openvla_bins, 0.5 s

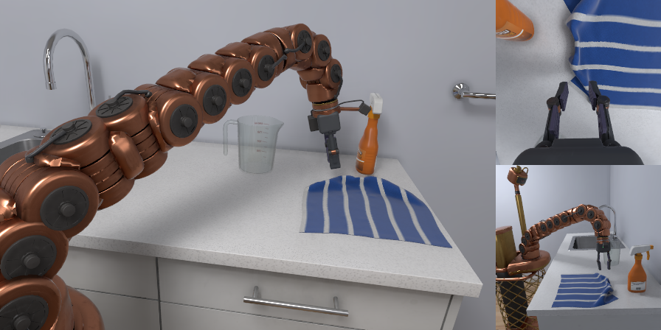R 224 -14 944, 22 91 35, -7 37 -93, 36. Camera 1313, 4 -93 -37

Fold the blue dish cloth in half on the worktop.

115 132 148 127 164 143 86
